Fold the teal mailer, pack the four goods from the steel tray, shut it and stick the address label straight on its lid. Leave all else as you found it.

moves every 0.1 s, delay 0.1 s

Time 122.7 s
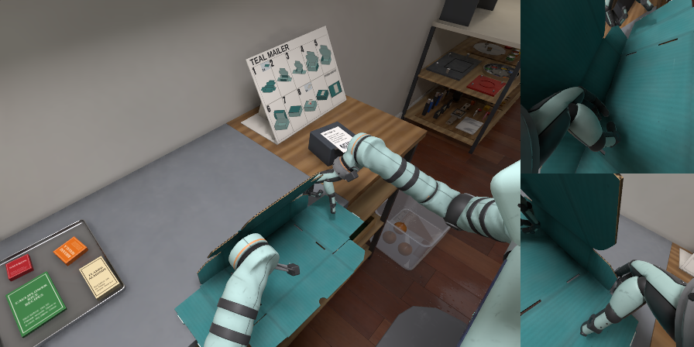C543 R537672401488590457417514553060t513490603i513588604m505537562e626659384 L497677355500600499514499401003t515473589i516452590m505463561e481654266

L500505499t500501501m500500501
L500505499
L500505499
L501505498
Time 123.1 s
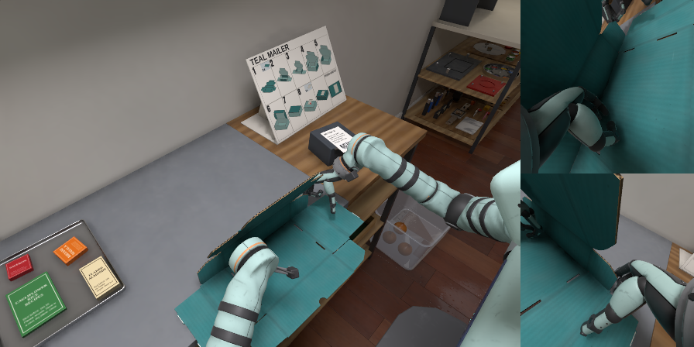C543 R537672401488590458417514553060t513490603i513588604m505537562e626659384 L497680356500600499514499401006t515474590i515447592m505463562e481655265

L501505498
L500505499
L500505499
L500506498
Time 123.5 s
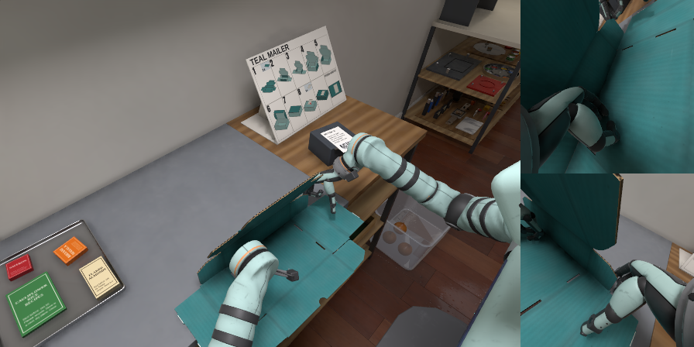C543 R537672401488590458417514553060t513490603i513588604m505537562e626659384 L497681355500600499514499401005t515474590i515448590m505463562e482656264

Li500499502
Lt500501501
hold
Lt500501502i499499503
Lt500500501i499499502
Lt500497500i500501501m500500499
Lt501495498i501504499m500500497
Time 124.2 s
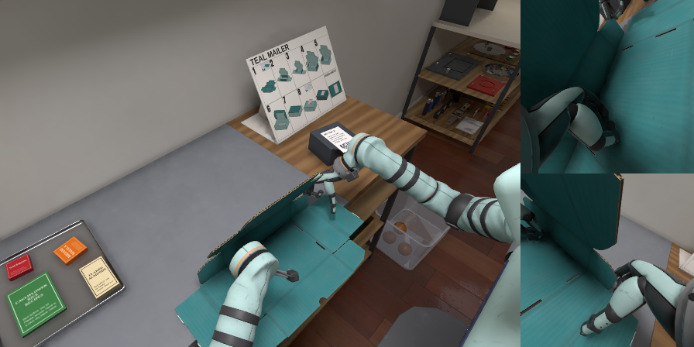C543 R537672401488590458417514553060t513490603i513588604m505537562e626659384 L497681355500600500514500401005t515474590i515448590m505463562e482656264

Lt501494498
Lm500500497
Lt500498500i500502501m500500497
L501503497t500500501
